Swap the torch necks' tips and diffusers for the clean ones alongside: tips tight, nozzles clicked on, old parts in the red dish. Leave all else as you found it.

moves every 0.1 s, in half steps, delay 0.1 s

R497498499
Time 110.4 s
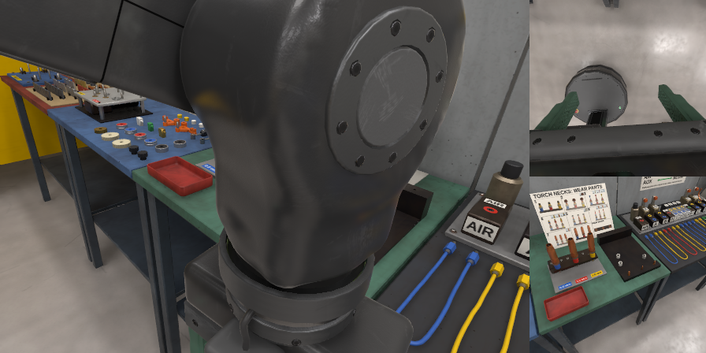C526 R507566282500600500579500439110e431462257

R493492508
R487484526
R480474549
R472466572
R464462586500502500500
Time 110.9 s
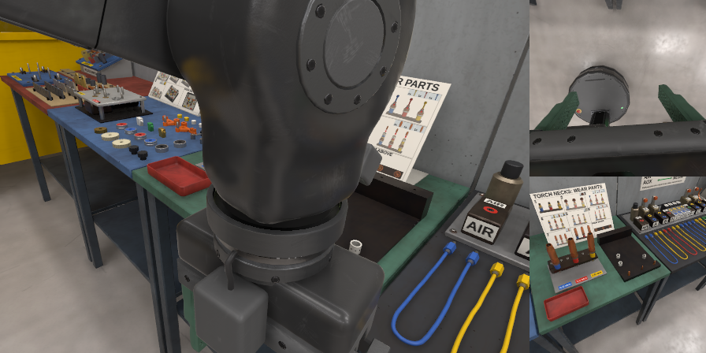C526 R504561292500600500579500439110e428462258

R460460590
R457462592
R456462595
R458464594501502502500
R460464590501504502496
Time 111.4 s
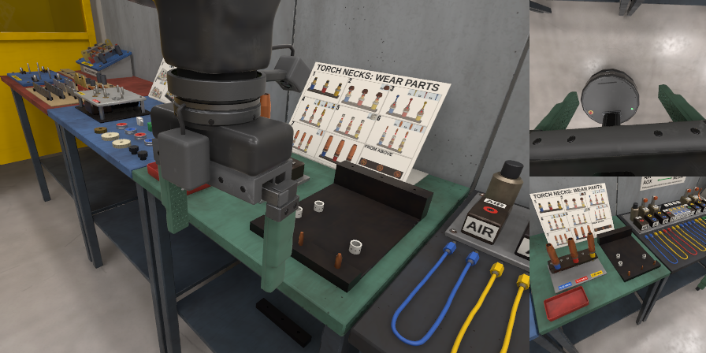C526 R493551317500600499578500437110e424462264

R462466589
R460466590502502499490
R461468592502504499500
R461468592501504502472
R461470592501506502500
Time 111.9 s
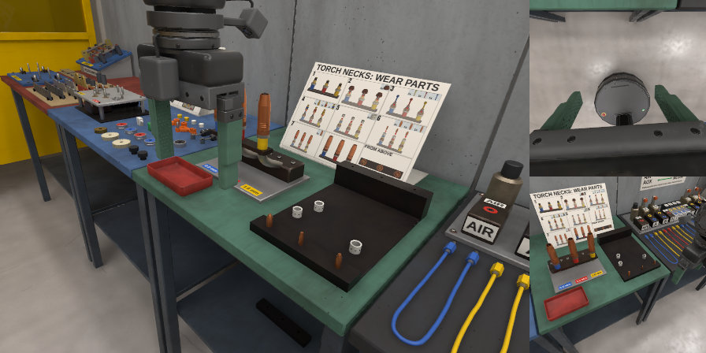C526 R483542342500600499576500435079e423465275

R461468592500512500487
R461468588502512499500
R460470586503508501500
R466474573501504502500
R476480558
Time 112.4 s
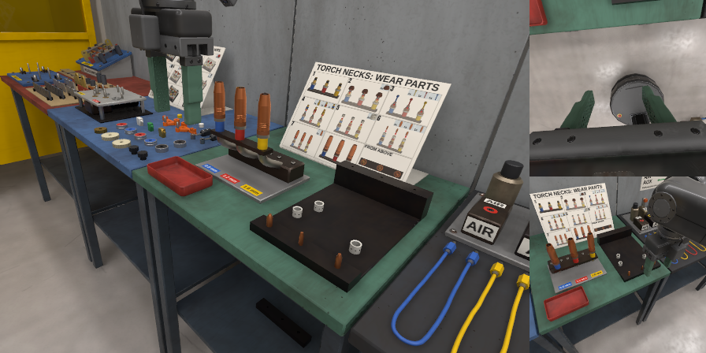C526 R474534366500600500570500429066e423471289

R487488533
R494494513502500499503
hold
hold
R501500497501500502496
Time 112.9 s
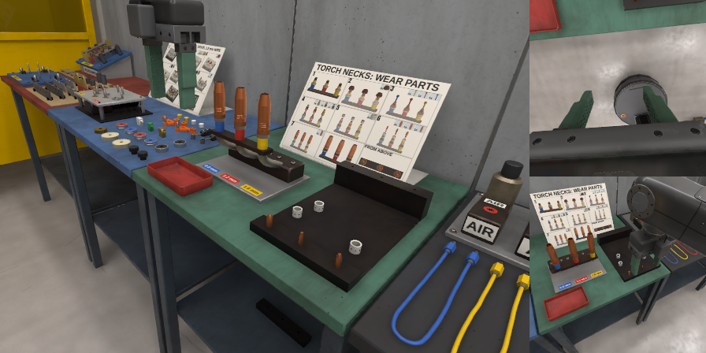C526 R472533371500600500570500429069e423473292

hold
R501498497
R500498496500500500505
R500498496500500500514
R499498498
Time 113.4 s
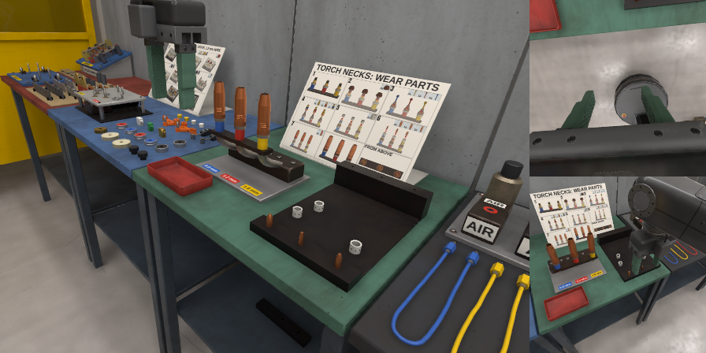C526 R472533371499600500570501429064e423472292

hold
B501500500
B507501500
R501500497500500500486 B518504500
B530507500
R502502503 B541509500
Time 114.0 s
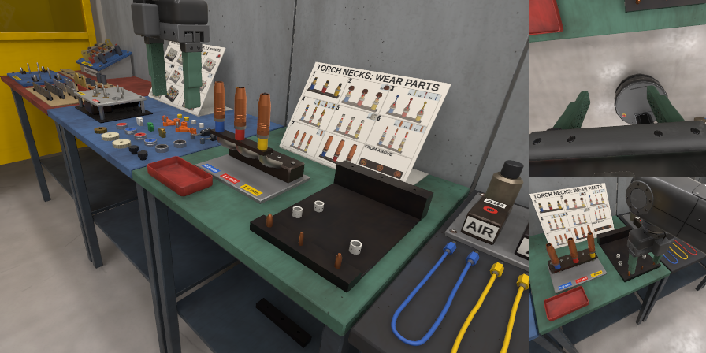C526 R474533375499600500570501429079e427473298

B550510500
B557512500
B562513500
B564514501
B564513501
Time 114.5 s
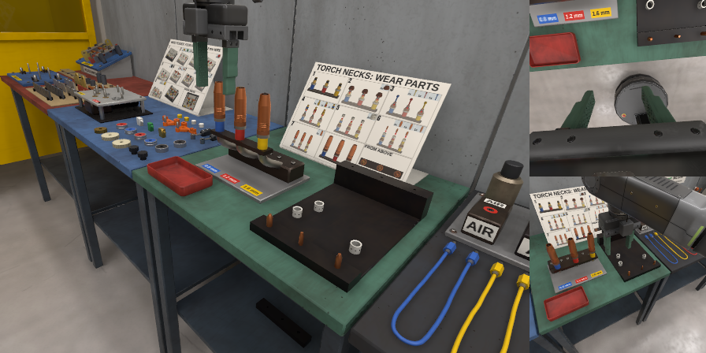C526 R487533402499600500570501429065e440473327

B561513500
B557512500
B550511500
B541508500
B530506500
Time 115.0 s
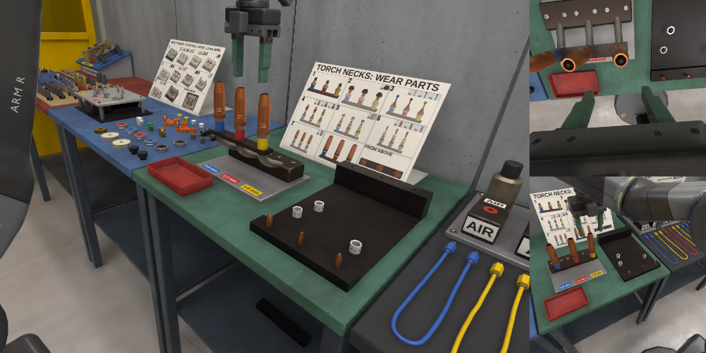C526 R501533430499600500570500429065e453472353

B519504500
hold
hold
hold
hold
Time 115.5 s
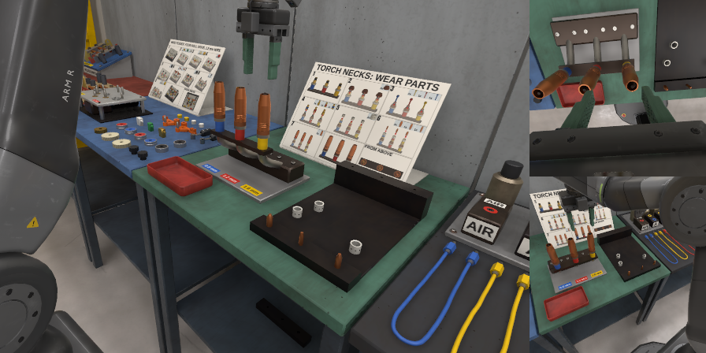C526 R503533436499600500570501429065e455472357

hold
hold
hold
R511516482500500500487
R520536470500500500484
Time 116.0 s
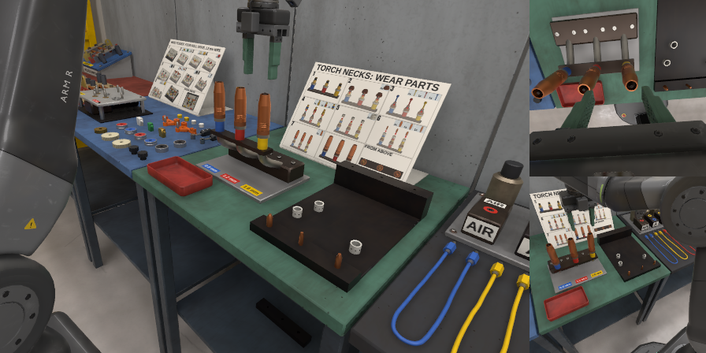C526 R504534435499600500570500429065e456472357

R516550472
R507554484
R502556492
R501556495
R500552496
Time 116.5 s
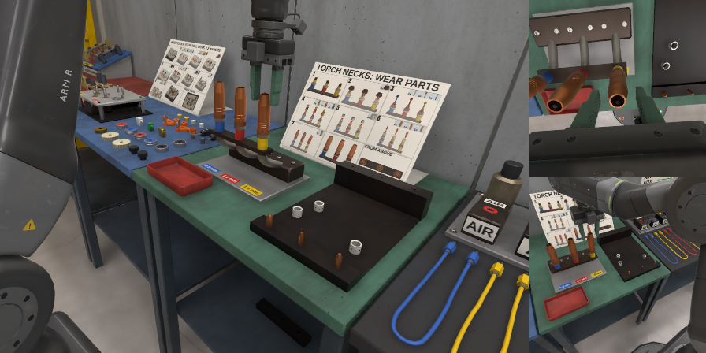C526 R507549431499600500570500429049e457472356

R499546498
R499526498
R499508498
hold
R499498498502500499460
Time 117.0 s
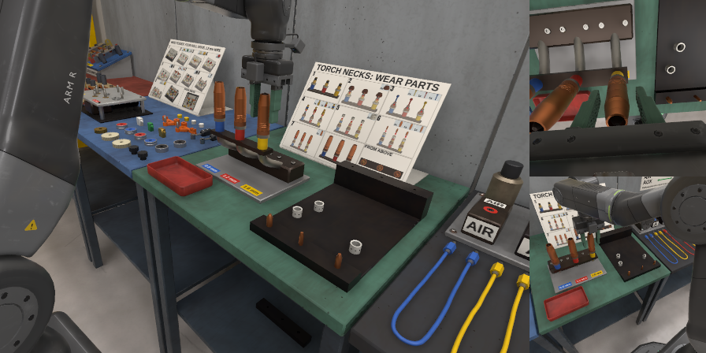C526 R507556431499600500570500429049e457473357

R501498497502500499460
R500498496500500500460
R499498498
R499498498500500500460
R501498497500500500472
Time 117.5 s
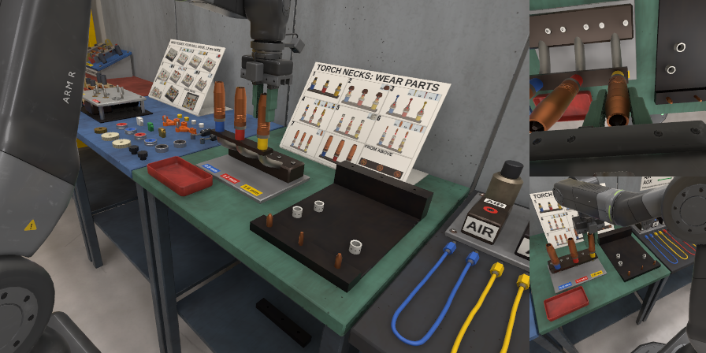C526 R507556431499600500570500429029e457473357

hold
hold
hold
hold
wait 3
R500496496
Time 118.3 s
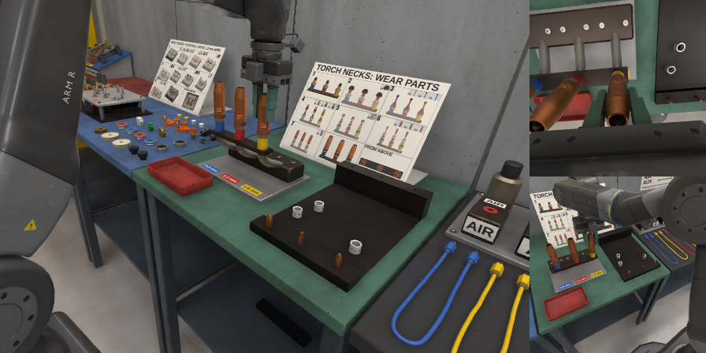C526 R507556431499600500570501429029e457473357

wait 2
R500470496
R499442498
R499422498
R501422497
R501424497
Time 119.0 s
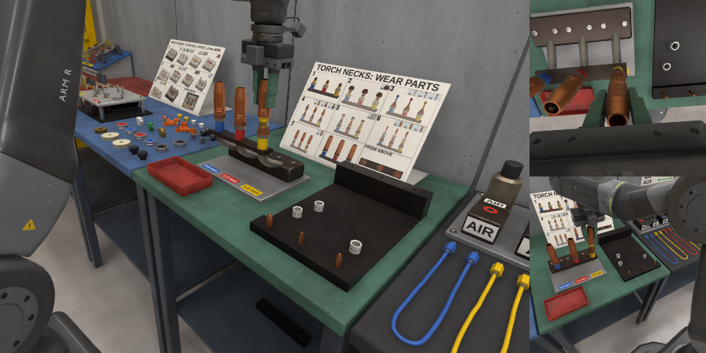C526 R507542431499600500570501429029e456471354

R496434493
R481456479
R463480461
R452522449
R450564446
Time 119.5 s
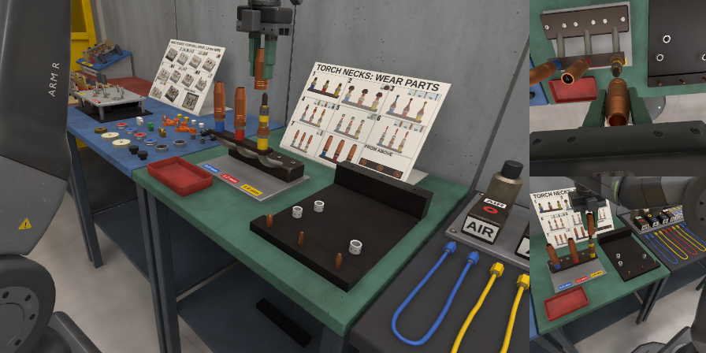C526 R500534424500600500570501429029e451467346

R458594455
R465602465
R472606472
R476606475
R475608473
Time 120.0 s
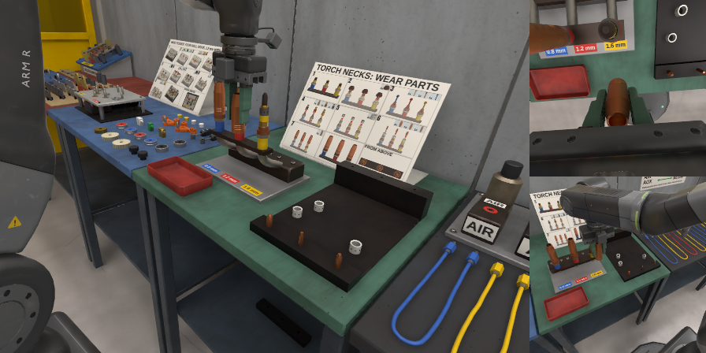C526 R492559416499600500570500429029e448465343

R473606469
R472604468
R471598470
R479582480
R489560490
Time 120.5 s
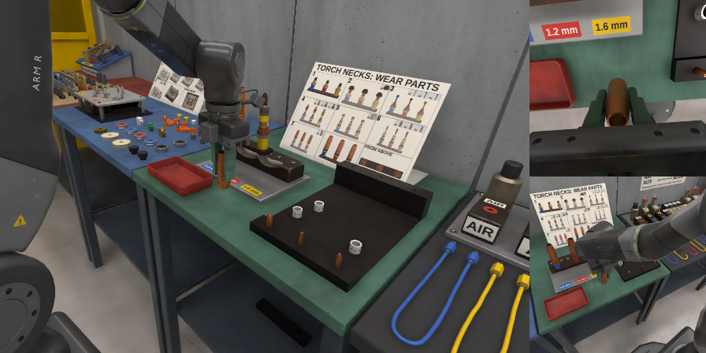C526 R485587409499600500570500429029e449468350

R497540495
R499526498
hold
R500502500
hold
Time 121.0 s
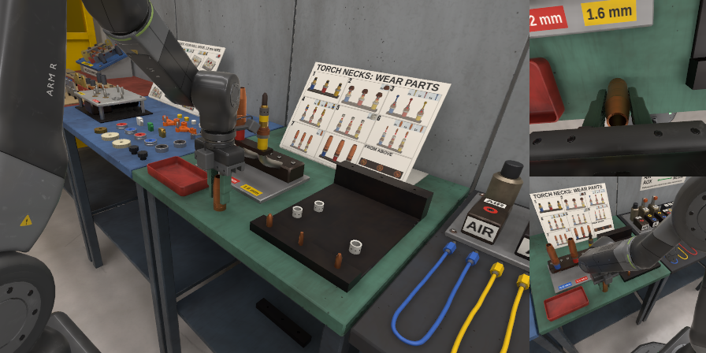C526 R484596408499600500570501429029e450470354

hold
R501498497500500500518
hold
hold
R499498498
R499494498
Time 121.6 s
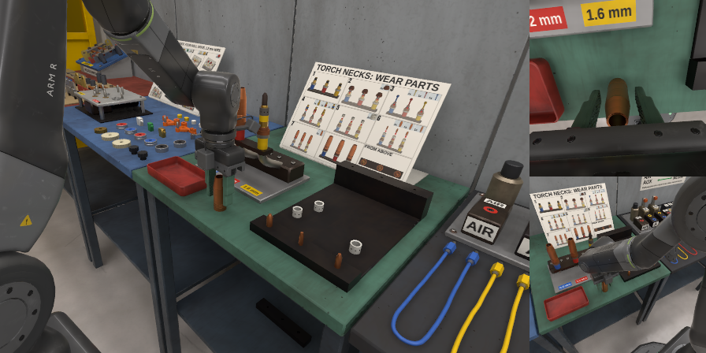C526 R484596408499600500570500429047e450470354

R499472498
R500448500
R499426498
R499414498500502500495
R508406507500518500500
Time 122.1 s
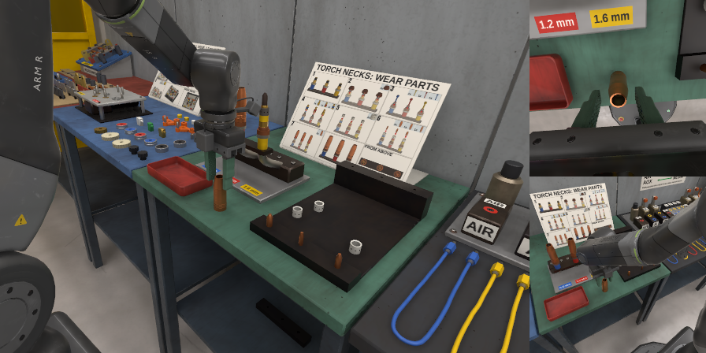C526 R484581409500600500570501429047e447466345

R518408515500540500491
R523416519500570500500
R523424519500596500496
R523426519500608500500
R525426520500610500497
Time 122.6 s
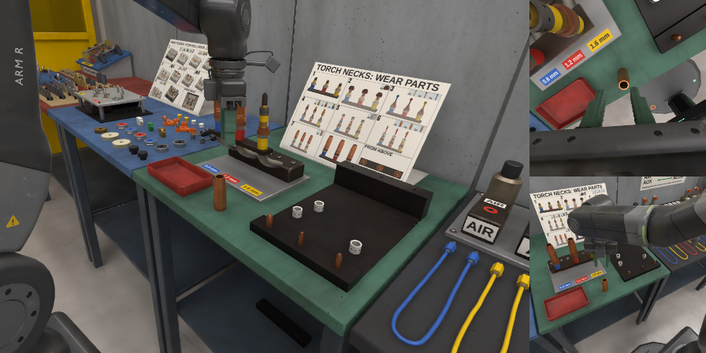C526 R490557414500600501498501400031e447464340

R527422523500612500500
R529424527500612500496
R530428531500610500500
R532438535500610500500
R536454537500610500500
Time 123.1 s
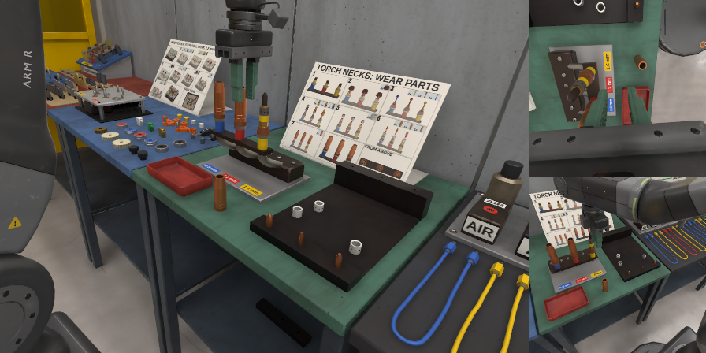C526 R499538423500600500413500450027e450465344

R537472539500608500500
R536492537500598500500
R531510533500582500500
R521526520502550499500
R509536508502520499500
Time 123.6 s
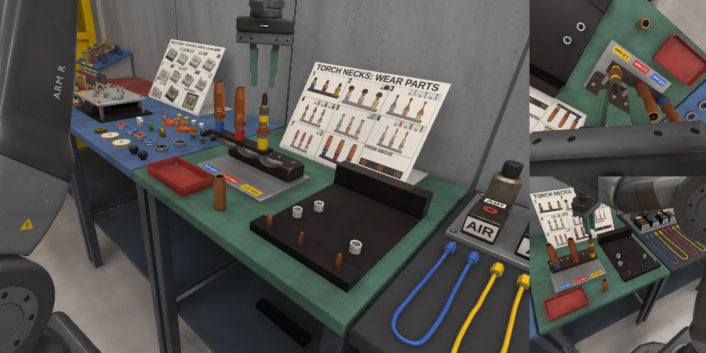C526 R507539431500600500401500516027e456471354

R502538499
R501534497
R501520497500500500500
hold
hold
